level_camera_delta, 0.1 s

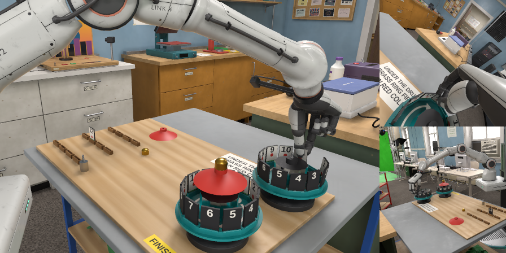R 313 339 775, 6 100 5, 59 -7 80, 0, tips 20 56 176, 33 77 178, 8 77 178, -14 61 80, -31 59 73. Base. Camera 465, 1 34 94, 100 -2 0

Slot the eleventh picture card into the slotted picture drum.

R496499503501493501501t500509497i499496499m500496498r500500500l501500500 B500500500
